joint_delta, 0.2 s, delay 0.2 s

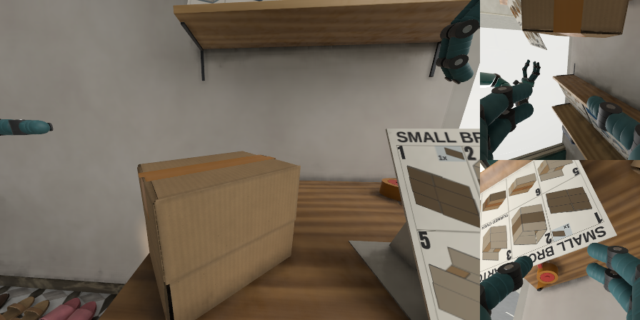R joints 99 106 -61 127 102 -99 -5, 351 -383 346, 24 -19 -95, 63 77 0, 55, tips 0 -37 146, 12 36 147, -12 35 147. L joints 63 89 -75 105 18 55 -32, 428 190 271, 13 -99 0, 99 13 0, 55, tips 0 37 146, 12 -36 147, -12 -35 147. Torso joints 478. Base. Head -12 14. Camera 199 -20 282, 95 -20 -24, -21 -98 0

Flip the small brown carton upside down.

R500499500500500499500501t500500500i500500500m500500500 L500500500500500500500501t500500500i500500500m500500500 B505556429
